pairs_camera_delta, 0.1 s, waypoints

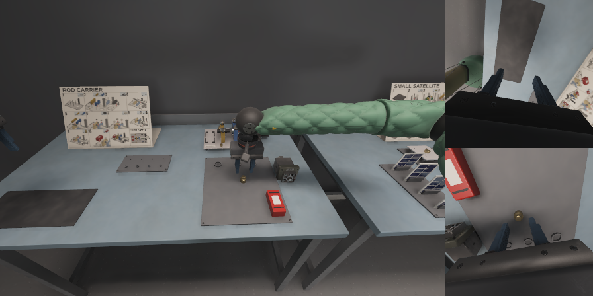R 83 82 661, 0 79 62, -100 2 -4, 42. L -636 20 497, 0 79 62, -6 -62 79, 62. Base. Head 0 38. Camera 539, 0 -79 -62

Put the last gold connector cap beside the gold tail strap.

R: position x=+0 y=+24 z=+19 rotation rx=+0.0 ry=-0.1 rz=-0.3 | L: position x=+0 y=+0 z=+0 rotation rx=+0.1 ry=+0.3 rz=+0.4 | base forward=+0 left=+0 turn_left=+0.0 | head pan=-0.2 tilt=-0.1
